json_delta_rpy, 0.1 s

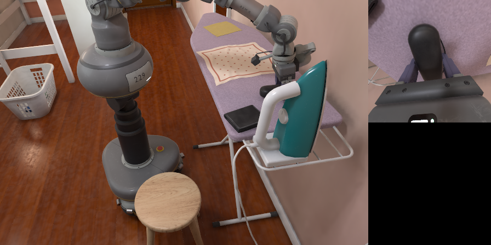R 713 146 906, 12 9 -99, -60 80 0, 60. Camera 916 -675 1449, -47 59 -65, 81 59 -5

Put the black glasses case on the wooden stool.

{"arm": {"position": {"x": -3.8, "y": -5.1, "z": 13.0}, "grip": 0.53}}
